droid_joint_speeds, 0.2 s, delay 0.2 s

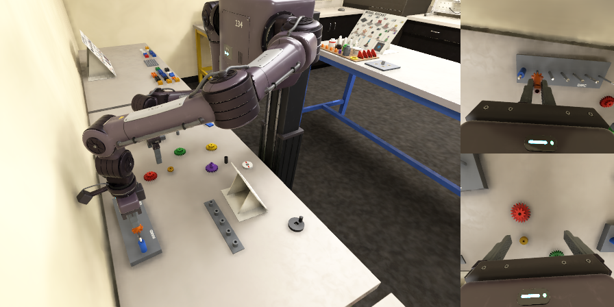R joints -2 -6 -6 104 -26 -104 32, 425 -128 82, 0 0 -100, 0 -100 0, 110. L joints 82 28 -104 65 -70 1 128, 575 198 111, 1 0 -100, 0 -100 0, 16. Torso joints 830. Base. Camera 574 739 699, -40 -69 -60, -87 50 0

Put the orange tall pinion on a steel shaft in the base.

[0.00, 0.00, 0.00, 0.00, 0.00, 0.00, 0.00, 0.00, -0.04, -0.03, -0.01, -0.06, 0.04, -0.01, -0.02, 1.00, 0.000, 0.000, 0.000, 0.00]
